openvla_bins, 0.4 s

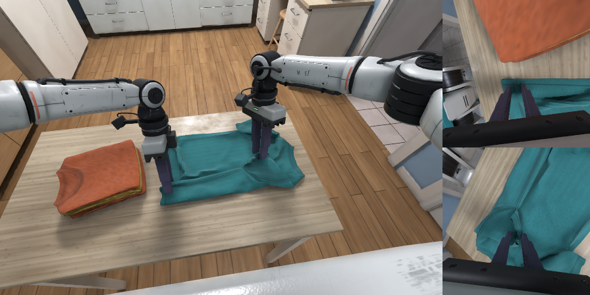R 121 14 642, 5 83 56, -52 -46 72, 26. L -151 105 580, 6 87 49, -13 -48 87, 26. Base. Head -8 54. Camera 1359, 0 -59 -81

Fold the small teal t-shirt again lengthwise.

116 97 118 151 136 138 64 123 89 122 155 125 130 63 128 128 128 128 128
